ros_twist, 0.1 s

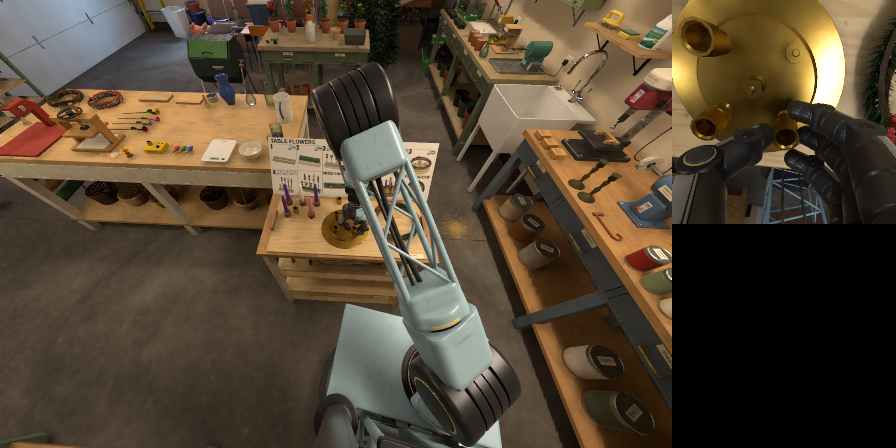R 592 276 85, 0 0 -100, 26 -97 0, 23, tips 0 -22 175, 30 12 176, 0 24 179, -30 12 176. Camera 9 221 964, 55 13 -83, 23 -97 0

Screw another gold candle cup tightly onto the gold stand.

twist: {linear: {x: -0.006, y: 0.000, z: -0.009}, angular: {x: -0.03, y: 0.02, z: -1.92}}
gripper: {position: 0.008}
thumb: {thumb_x: 0.000, thumb_y: 0.000, thumb_z: 0.000}
index: {index_x: 0.000, index_y: 0.000, index_z: 0.000}
middle: {middle_x: 0.000, middle_y: 0.000, middle_z: 0.000}
ring: {ring_x: 0.000, ring_y: 0.000, ring_z: 0.000}
